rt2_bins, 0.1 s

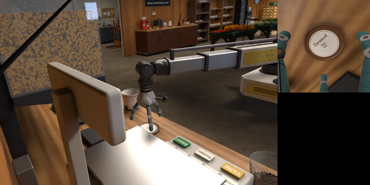R 324 694 53, 0 0 -100, -2 100 0, 142, tips 0 -82 147, 71 41 146, -71 41 147. Camera -351 1235 526, 75 -56 -36, -61 -79 -6

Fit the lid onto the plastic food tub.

0 128 128 124 128 128 128 0 128 128 128 128 128 128 128 128 128
